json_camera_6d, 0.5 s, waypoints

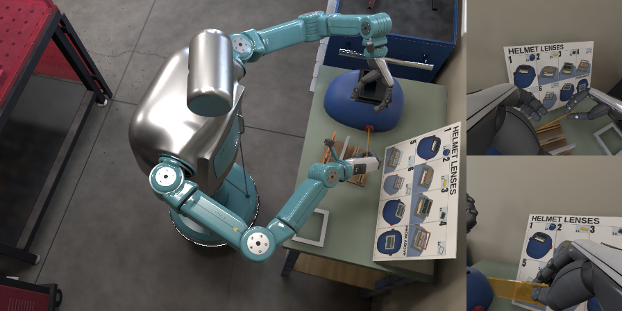R 426 -2 1303, 36 -30 88, 93 14 -33, 0, tips 15 39 124, 22 51 126, 4 53 125. L 408 -165 1257, -47 78 41, -88 -46 -12, 70, tips 15 -4 124, 21 -89 125, 4 -90 125. Base. Camera 2244, -6 -40 -91
{"right": {"position": [0.426, -0.002, 1.303], "rotation": [0.022, -0.942, -0.335, 0.932, 0.140, -0.333], "gripper": 0.000, "thumb": [0.015, 0.039, 0.124], "index": [0.022, 0.051, 0.126], "middle": [0.004, 0.053, 0.125]}, "left": {"position": [0.408, -0.165, 1.257], "rotation": [-0.098, 0.415, -0.905, -0.880, -0.461, -0.116], "gripper": 0.070, "thumb": [0.015, -0.004, 0.124], "index": [0.021, -0.089, 0.125], "middle": [0.004, -0.090, 0.125]}, "base": [0.000, 0.000, 0.000]}

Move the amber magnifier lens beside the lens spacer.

{"right": {"position": [0.385, -0.045, 1.275], "rotation": [-0.389, -0.917, 0.092, 0.783, -0.382, -0.491], "gripper": 0.000, "thumb": [0.017, 0.055, 0.118], "index": [0.020, 0.040, 0.121], "middle": [0.004, 0.049, 0.123]}, "left": {"position": [0.408, -0.165, 1.256], "rotation": [-0.098, 0.415, -0.905, -0.880, -0.461, -0.116], "gripper": 0.070, "thumb": [0.015, -0.005, 0.124], "index": [0.021, -0.089, 0.125], "middle": [0.004, -0.089, 0.125]}, "base": [0.000, 0.000, 0.000]}
